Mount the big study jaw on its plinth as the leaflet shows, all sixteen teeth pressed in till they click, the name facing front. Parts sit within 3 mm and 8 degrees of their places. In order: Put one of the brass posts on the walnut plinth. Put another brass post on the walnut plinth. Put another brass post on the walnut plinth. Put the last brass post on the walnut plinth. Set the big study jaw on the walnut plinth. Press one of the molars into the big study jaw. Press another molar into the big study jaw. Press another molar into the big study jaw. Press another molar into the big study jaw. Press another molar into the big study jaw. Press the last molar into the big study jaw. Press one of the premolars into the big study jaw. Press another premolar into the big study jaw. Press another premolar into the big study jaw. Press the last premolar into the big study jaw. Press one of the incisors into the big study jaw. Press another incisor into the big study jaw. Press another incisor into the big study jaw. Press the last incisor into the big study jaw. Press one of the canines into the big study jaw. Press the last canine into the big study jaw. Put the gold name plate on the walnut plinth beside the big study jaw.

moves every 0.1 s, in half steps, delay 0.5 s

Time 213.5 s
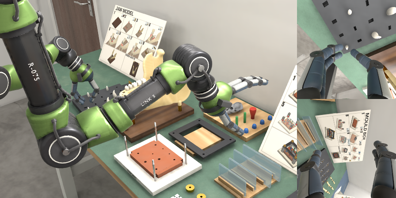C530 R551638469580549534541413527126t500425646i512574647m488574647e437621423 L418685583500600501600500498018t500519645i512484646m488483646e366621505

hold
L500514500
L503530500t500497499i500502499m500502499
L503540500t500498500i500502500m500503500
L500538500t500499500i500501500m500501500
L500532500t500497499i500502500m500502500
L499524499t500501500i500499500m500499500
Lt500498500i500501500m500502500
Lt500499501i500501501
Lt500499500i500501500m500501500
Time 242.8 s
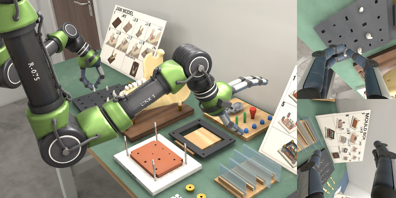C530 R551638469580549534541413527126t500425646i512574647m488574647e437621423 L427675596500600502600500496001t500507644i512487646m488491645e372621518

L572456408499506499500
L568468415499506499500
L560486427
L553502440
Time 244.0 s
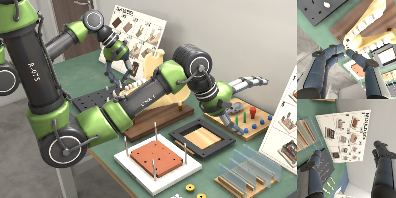C530 R551639469580549534541413527126t500425646i512574647m488574647e437621423 L458657559499600502599501489001t500507644i512487646m488491645e372621513

hold
hold
hold
hold
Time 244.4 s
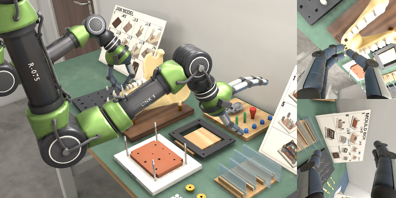C530 R551638469580549534541413527126t500425646i512574647m488574647e437621423 L459660558500600501599501488001t500507644i512487646m488491645e371621513

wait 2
L500502497499504504500
L501504496496510507500
L503506497494510509500
L501510499496508507500
L500512500
L499512499
L499512499
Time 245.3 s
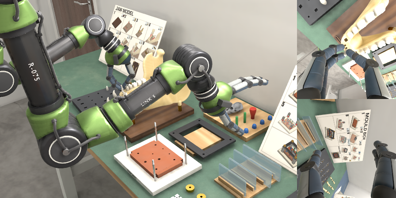C530 R551638469580549534541413527126t500425646i512574647m488574647e437621423 L459660558500600501599501488001t500507644i512487646m488491645e371621513

L497510497
L499510499
L499510499
hold
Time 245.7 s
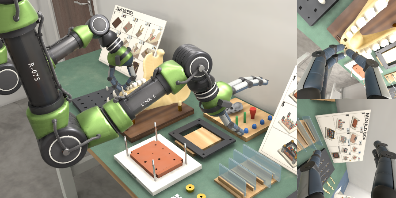C530 R551639469580549534541413527126t500425646i512574647m488574647e437621423 L459662558495600499598505483001t500507644i512487646m488491645e374621515

L497504500
L497502500
hold
hold
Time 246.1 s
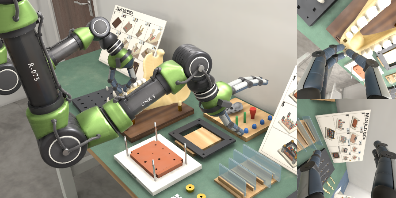C530 R551638469580549534541413527126t500425646i512574647m488574647e437621423 L459664558495600499598505483001t500507644i512487646m488491645e374621514

hold
L499504499
L499506499
L499510499
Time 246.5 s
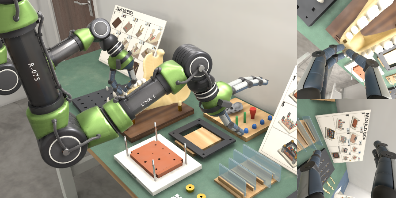C530 R551639469580549534541413527126t500425646i512574647m488574647e437621423 L459665558495600499598505483001t500507644i512487646m488491645e373621514

L497510500
L496512499
L497512500
L497512500m500503499
hold
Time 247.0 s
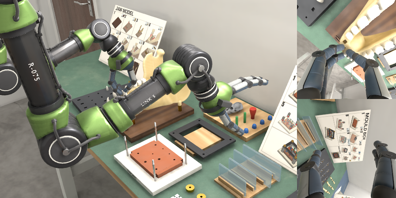C530 R551638469580549534541413527126t500425646i512574647m488574647e437621423 L459666558495600499598505483001t500507644i512487646m488491645e373621514

hold
L496508499t500499499m500502499
L496504499t500501500m500501500
L496502499m500499500
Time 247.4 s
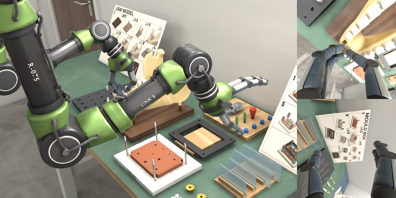C530 R551638469580549534541413527126t500425646i512574647m488574647e437621423 L459666558495600499598504483001t500507643i512487646m488491645e373621514

L497502500i500499500
L497500500
L497498500m500501500
L497496500
L497494500i500500501
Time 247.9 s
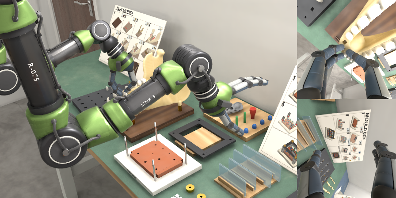C530 R551639469580549534541413527126t500425646i512574647m488574647e437621423 L459666558495600499598505483002t500507643i512487646m488490645e373621514

L497484500i500503500
L497476500t500499500
L494470506
L492470517t500501500i500501500
L481472546500498500500t500504501i500499500m500499501
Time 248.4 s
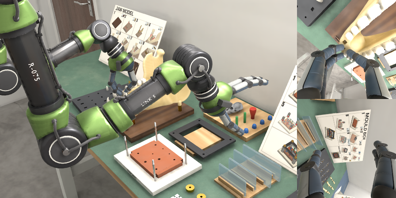C530 R551639469580549534541413527126t500425646i512574647m488574647e437621423 L459666558495600499598505483003t500508643i512486646m488489645e373621514

L472476575501496499500t500505502i500499501m500498502
L461488601501494499500t500505502
L454502617501492499500i500499501m500498501
L451518625501492499500
